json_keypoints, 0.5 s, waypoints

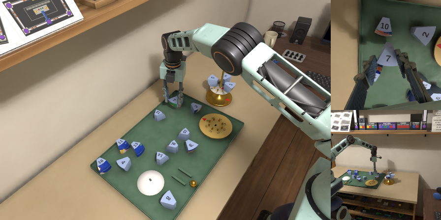R 662 -173 90, 0 0 -100, -92 -38 0, 43. Base. Camera 198 425 791, 45 -53 -72, -78 -63 -3
{"arm": {"points": [661.8, -172.6, 209.5, 691.4, -160.4, 89.6, 632.9, -184.7, 89.5]}, "base": [0.0, 0.0, 0.000]}

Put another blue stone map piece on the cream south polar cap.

{"arm": {"points": [602.0, -254.2, 255.3, 626.2, -243.0, 135.3, 577.3, -264.9, 135.4]}, "base": [0.2, 0.0, 0.001]}
